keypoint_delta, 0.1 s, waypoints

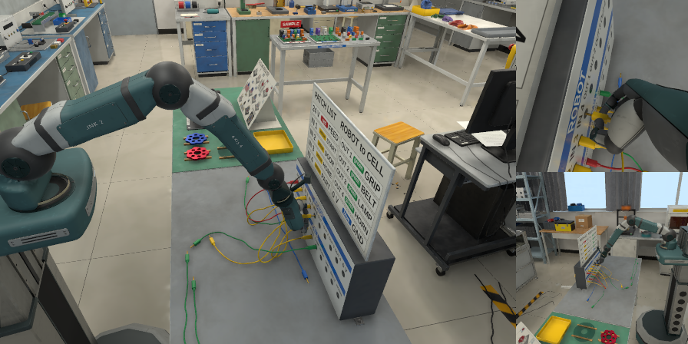R 162 731 775, 50 57 65, 5 73 -68, 2, tips 18 34 107, 18 57 108, 7 45 62. Base. Camera 889, 1 58 81, 100 -1 0

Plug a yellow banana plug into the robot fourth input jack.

R505499501501502497501496503t501517490i503485489m500499501 B500500500
